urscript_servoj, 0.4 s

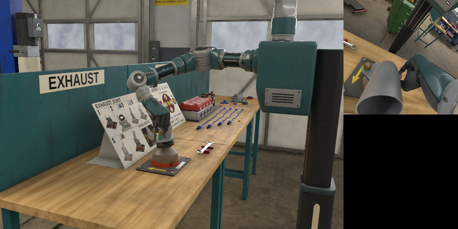R joints 92 19 -109 72 -55 95 59, 498 -50 165, 3 -9 -100, -99 15 -4, 6, tips 15 32 124, 15 62 125, 6 45 66, -10 42 59, -22 41 53. Torso joints 801. Base. Camera -5 1110 491, 36 -91 -20, -93 -37 2
servoj([1.6038, 0.3300, -1.9072, 1.2496, -0.9570, 1.6591, 1.0230])
rq_move(238)
set_thumb([0.015, 0.032, 0.124])
set_index([0.015, 0.062, 0.125])
set_middle([0.006, 0.045, 0.066])
set_ring([-0.010, 0.042, 0.059])
set_little([-0.022, 0.041, 0.053])
set_torso([0.801])
set_base([0.000, 0.000, 0.0000])

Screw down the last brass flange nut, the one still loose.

servoj([1.6444, 0.1689, -1.9946, 1.2914, -1.2124, 1.8691, 0.3923])
rq_move(228)
set_thumb([0.015, 0.029, 0.124])
set_index([0.015, 0.064, 0.125])
set_middle([0.006, 0.044, 0.066])
set_little([-0.021, 0.041, 0.053])
set_base([0.000, 0.000, 0.0007])
